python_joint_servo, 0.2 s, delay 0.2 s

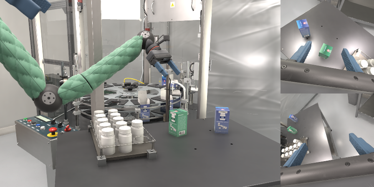R joints 4 48 15 143 -124 87 29, 586 -387 468, 72 23 -66, 17 -97 -15, 110. L joints 31 -3 23 94 29 -99 125, 899 306 265, 53 -52 -67, -70 -71 0, 80. Torso joints 941. Camera 737 -814 422, 2 98 -22, 100 -2 0
right.servo_j([0.071, 0.845, 0.270, 2.494, -2.159, 1.526, 0.509])
right.gripper.move(0.110)
left.servo_j([0.548, -0.060, 0.397, 1.649, 0.506, -1.721, 2.182])
left.gripper.move(0.080)
torso.move(0.941)

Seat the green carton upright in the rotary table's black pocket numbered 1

right.servo_j([0.070, 0.845, 0.271, 2.494, -2.158, 1.526, 0.508])
left.servo_j([0.530, -0.045, 0.422, 1.462, 0.667, -1.660, 1.944])
